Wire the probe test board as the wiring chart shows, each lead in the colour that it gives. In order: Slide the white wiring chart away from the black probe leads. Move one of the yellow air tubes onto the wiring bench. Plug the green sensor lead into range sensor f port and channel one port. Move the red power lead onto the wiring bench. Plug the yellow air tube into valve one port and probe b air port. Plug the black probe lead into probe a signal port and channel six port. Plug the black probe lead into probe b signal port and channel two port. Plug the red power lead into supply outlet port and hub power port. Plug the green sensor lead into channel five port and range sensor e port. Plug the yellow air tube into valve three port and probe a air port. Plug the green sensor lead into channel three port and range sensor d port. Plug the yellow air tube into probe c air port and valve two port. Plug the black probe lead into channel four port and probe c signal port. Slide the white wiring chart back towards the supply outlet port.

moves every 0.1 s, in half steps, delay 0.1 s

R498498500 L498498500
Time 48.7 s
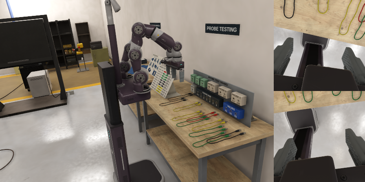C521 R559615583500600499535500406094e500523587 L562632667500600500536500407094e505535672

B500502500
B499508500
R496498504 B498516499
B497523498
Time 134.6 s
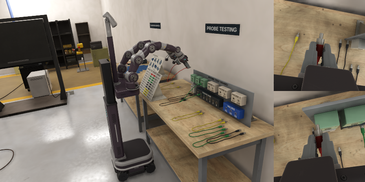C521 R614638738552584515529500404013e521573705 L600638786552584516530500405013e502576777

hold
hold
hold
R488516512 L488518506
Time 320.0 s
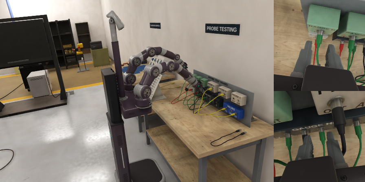C521 R632678674562576519530500405028e549600628 L612652732553583517530500405029e521581699

R488410500 L496488498
R488410500
R488416500
R492430498
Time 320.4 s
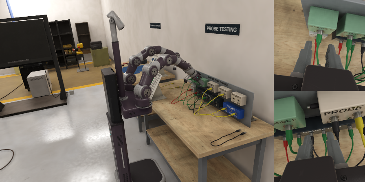C521 R630659675561577519530500405028e544587626 L612650732552584517530500405029e519579699

R496450498
R498472498
R498486498
hold
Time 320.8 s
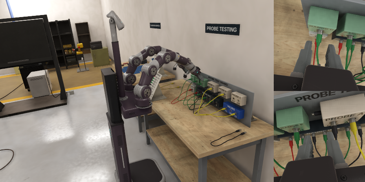C521 R629650674561577519530500405028e542582624 L612650732552584517530500405029e519579699

hold
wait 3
R502498498 L500500496
hold
R500500496
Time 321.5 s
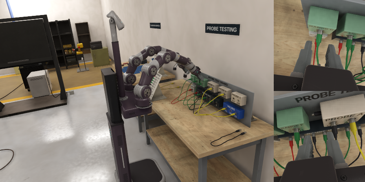C521 R629650674561577519530500404028e542582624 L612650732552584517530500405029e520579699

hold
hold
hold
B500504500
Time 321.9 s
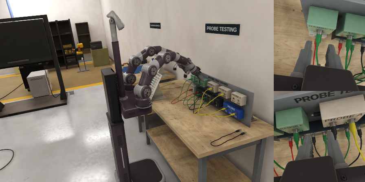C521 R629650674561577519530500404028e542582624 L612650732552584517530500405029e520580699

B500511500
B501519500
B501526500
B501532500
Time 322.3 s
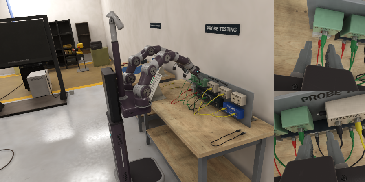C521 R628650679561577519530500404028e541582628 L610650737552584517530501405029e518580703

B502538501
B502545501
B502550500
B502555500
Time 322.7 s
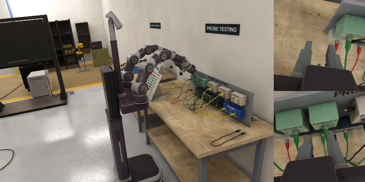C521 R623650697561577519530500405028e537582645 L606650755552584517530501405029e514580719

B502560501
B503563501
B503566501
B503569501
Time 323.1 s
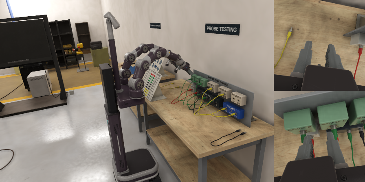C521 R616650724561577519530500405028e530582670 L598650782552584517530500405029e507580744

B503570500
B503570500
B502570501
B502570501
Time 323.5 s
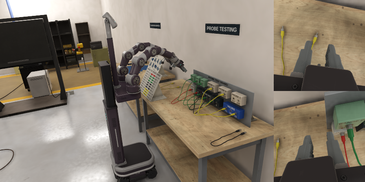C521 R608650754561577519530500405028e522582700 L590650812552584517530500405029e499580774

B503569501
B503565501
B502563501
B502559500
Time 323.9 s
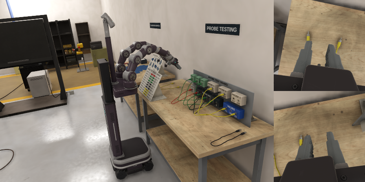C521 R600650784561577519530499405028e514582729 L582650842552584517531500405029e491580804

B503555500
B502549501
R500498496 B501544501
B502539500
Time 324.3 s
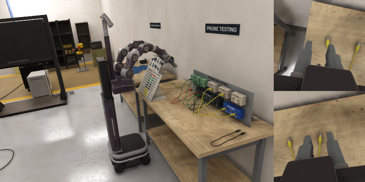C521 R594650807561577519530500405028e508582753 L575650865552584517531500405029e484580828

B502532500
B501525500
B500518500
B500511500
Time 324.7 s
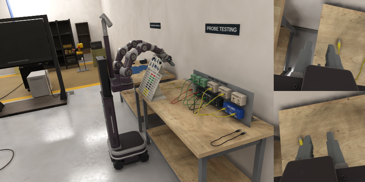C521 R590650820561577519530499405028e504582767 L572650878552584517531500405029e480580842

hold
hold
R500502496 L500500494
R502522496500500502500 L504516488
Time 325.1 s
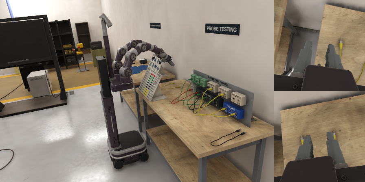C521 R590650821561577519530500405028e503582770 L571650879552584517531500405029e480580844

R504546494498502504500 L507536478500498500500
R508570490498502504500 L513556464
R510588484498502506500 L519568451500498500500
R509596478500502506500 L520576447500498500500
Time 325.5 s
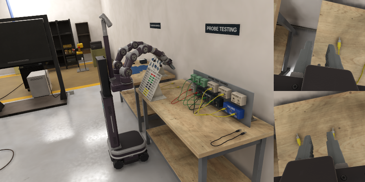C521 R591662820559579518530499404028e506586771 L574660873552584518532500405029e482583843

R507598476500502506500 L520578447500498500500
R505598474498502504500 L518578447500496498500
R505596474498502504500 L518578447
R503592474500502504500 L516580447500498500500
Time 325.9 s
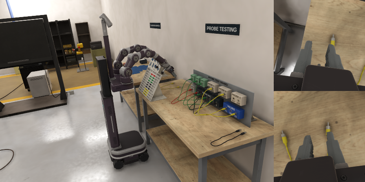C521 R593685815555582516528500404028e512598773 L579678861551584519534500406029e490592838

R503586474500500504500 L517578451
R503566480498500502500 L513578456
R500544486 L511574462500498498500
R498520492500500500500 L505556472
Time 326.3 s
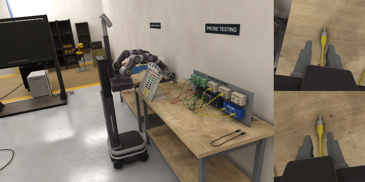C521 R595702810553584515528500404028e517609773 L583696851550584520535501406029e496605833

L503536480
L500516490
L498504498
hold
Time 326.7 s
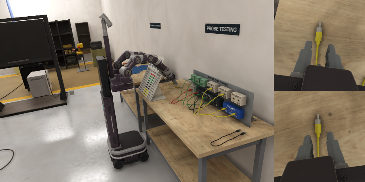C521 R594703810552584515528500404028e518611772 L584703848551584520536500407029e498613831

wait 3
R496498500
R496498502
hold
R498498500 L498498502
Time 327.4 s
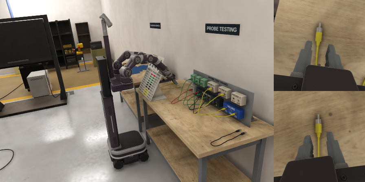C521 R594703810553584515527500404028e518611773 L584703848551584520536500407029e498613831

hold
hold
R508508504500504500500 L508508502500496500500
R518520507500508500500 L518520507500494500500
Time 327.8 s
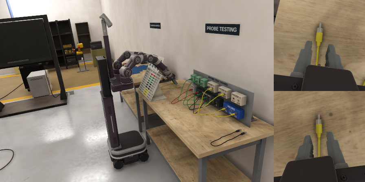C521 R594703810553584515528500404028e518612773 L584703848551584520536500407029e498613831

R524532509500508502500 L524530511500492500500
R528534509500506500500 L526532511500492500500
R520528505 L518528507
R510520502 L510520506
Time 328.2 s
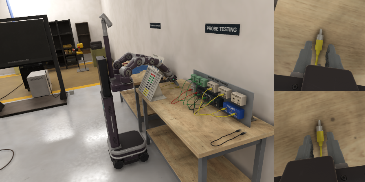C521 R600710812552584512522500402028e521621775 L589710850549584522541500409029e502623831

R504514500 L502514502
R500512498 L498510500500500498500
R498508498 L498508500
R498506498 L498506500
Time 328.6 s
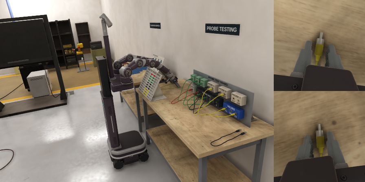C521 R602714813553584512522500402028e522626775 L591714851549584523541500409029e504628832

R498504500 L498504498
R498502500 L498502498
hold
hold
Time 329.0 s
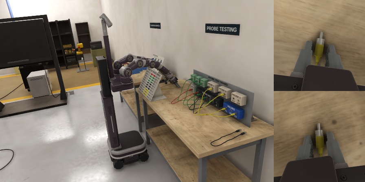C521 R602715812553584512522500402028e523628775 L591715851549584523541500409029e504629832

R498500498500500500472 L498498500500500500472
hold
R498500498
hold
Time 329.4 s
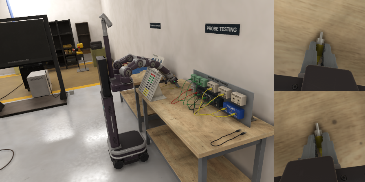C521 R602715813553584512522500402013e523627775 L591715851549584523541500409013e504629832

R498496498 L498494498
R498476498 L498474498
R498450498 L496450498
R490428498 L490428496
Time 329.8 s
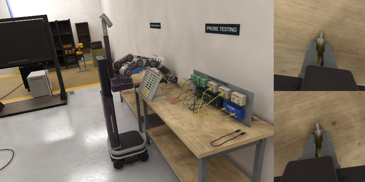C521 R602712812553584512522500402013e522626775 L591712851550584523541500409013e503627832

R486412496 L486412496500502500500
R480402495500498502500 L478404493500506500500
R474396493500496502500 L474396491500506500500
R472394491500494500500 L472394493500506502500
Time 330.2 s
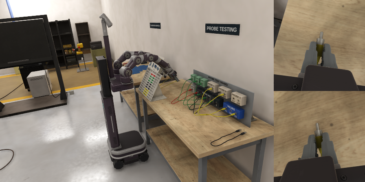C521 R599693812553584513523500403013e519610773 L588693850551583521539500408013e499611831

R476394489 L474394495500506502500
R480396487500496502500 L476396499500506502500
R486394486 L480396503500506502500
R490394486498496502500 L482394507500506502500
